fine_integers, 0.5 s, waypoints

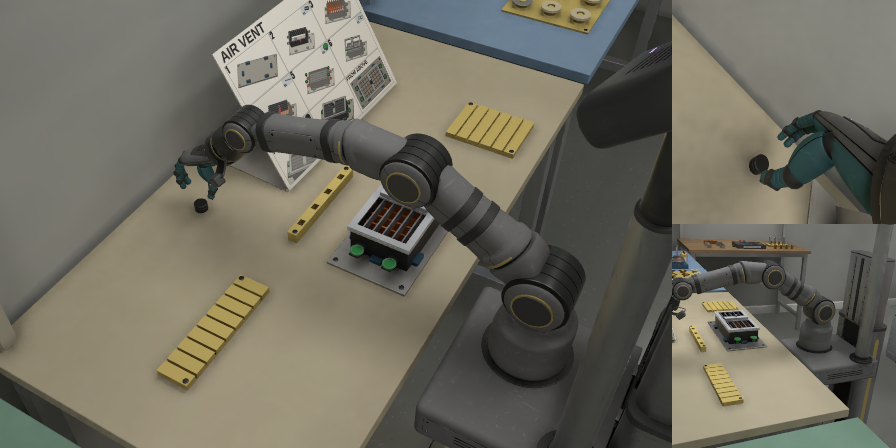R 713 15 918, 9 0 -100, 100 0 9, 46, tips 13 10 105, 20 69 106, 5 68 106. Base. Camera -70 818 1922, 36 -60 -71, -87 -50 -2
71292,1489,91800,21748,21784,993,4559,1288,1032,10462,1983,6863,10563,519,6838,10584,0,0,0

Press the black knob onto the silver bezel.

71308,1478,90167,21744,21770,1004,4580,1299,1066,10460,1982,6882,10563,517,6851,10585,20,17,0
